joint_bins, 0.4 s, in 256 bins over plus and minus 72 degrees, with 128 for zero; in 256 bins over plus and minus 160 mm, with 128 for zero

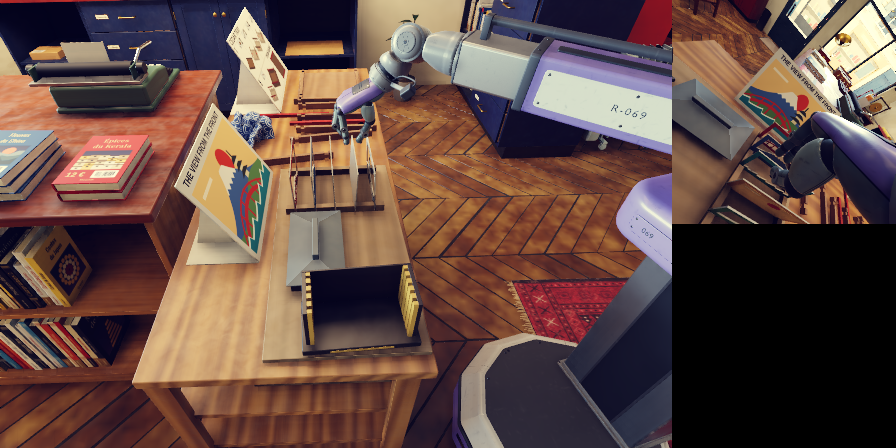R joints 50 93 96 21 -61 -42, 543 -470 230, -2 -8 -100, 97 -24 0, 14, tips 15 33 122, 21 62 123, 4 62 123, -12 62 120, -28 65 108. Torso joints 682. Base. Camera 781 266 680, -19 -71 -68, -96 27 -1

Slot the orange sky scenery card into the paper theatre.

137 122 158 132 132 118 36 128 128 128 128 128 128 128 128 128 128 128 128 128 128 128 128 128 128 128
